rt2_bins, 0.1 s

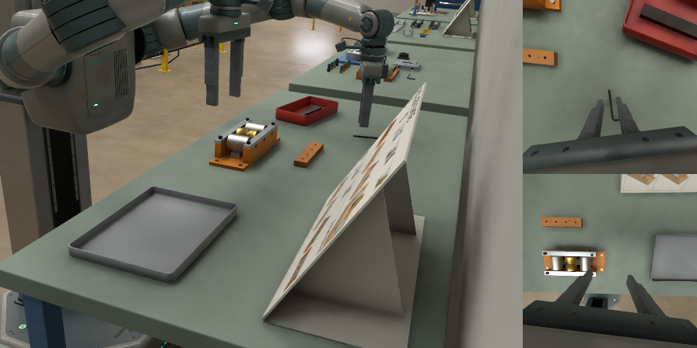R 514 -119 178, 0 0 -100, -11 -99 0, 80. L 747 287 50, 0 0 -100, -26 97 0, 30. Base. Camera 986 -1113 467, -33 86 -39, 93 37 5

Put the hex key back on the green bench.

0 128 128 128 128 128 128 95 122 128 146 128 128 128 196 128 128 128
